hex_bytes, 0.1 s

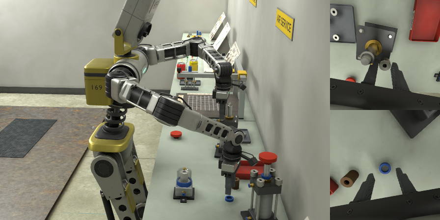R 241 811 1382, 0 100 0, -38 0 -92, 50. L 253 667 1765, 0 100 0, -25 0 -97, 29. Base. Camera 865, 0 34 94, 100 0 0

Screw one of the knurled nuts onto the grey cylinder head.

8008008008008008008C2800800800803800585A5B800800800
